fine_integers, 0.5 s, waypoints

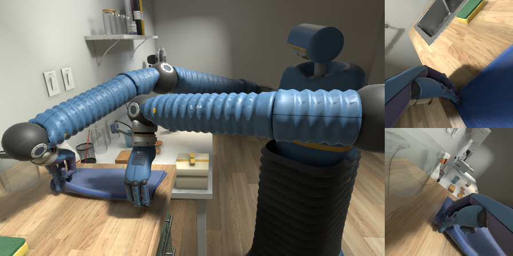R 942 -338 185, 4 -16 -99, -71 -70 9, 7, tips 15 30 144, 24 53 142, 6 53 142, -9 32 67. L 781 -125 185, -19 -18 -97, -72 -64 26, 4, tips 15 -32 144, 23 -51 142, 6 -51 142, -10 -53 138. Camera 1016 381 585, -60 -72 -36, -76 65 -3
94167,-33799,18481,27736,-11492,1426,728,1465,3038,14398,2379,5254,14229,596,5277,14187,-874,3249,6662,78086,-12516,18454,26442,-11849,-1498,420,1468,-3205,14393,2305,-5110,14233,558,-5140,14210,-1038,-5255,13795

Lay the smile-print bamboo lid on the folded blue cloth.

94722,-33310,18761,27744,-11485,1433,1938,1511,2357,14421,2337,5961,14233,575,5866,14201,-872,3119,7018,78703,-11941,18700,26454,-11844,-1497,1458,1500,-2650,14405,2288,-5577,14227,561,-5635,14206,-1038,-5749,13722
